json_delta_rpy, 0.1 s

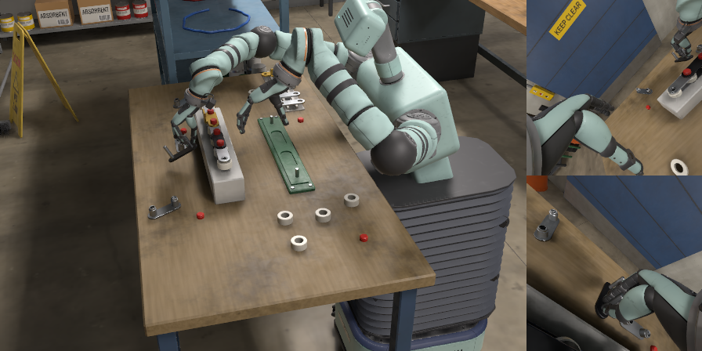R 672 -46 81, -19 3 -98, 97 -13 -19, 1, tips 13 33 104, 21 45 106, 5 47 105. L 516 261 268, 0 0 -100, -100 0 0, 81, tips 13 10 103, 18 -89 104, 3 -90 105. Base. Camera 729 1522 936, -14 -84 -53, -98 19 -4

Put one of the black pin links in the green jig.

{"right": {"position": {"x": -5.9, "y": -0.8, "z": 23.5}, "rotation": {"roll": -0.4, "pitch": -0.3, "yaw": -2.0}, "grip": 0.00, "thumb": {"thumb_x": 0.0, "thumb_y": 0.1, "thumb_z": -1.1}}}
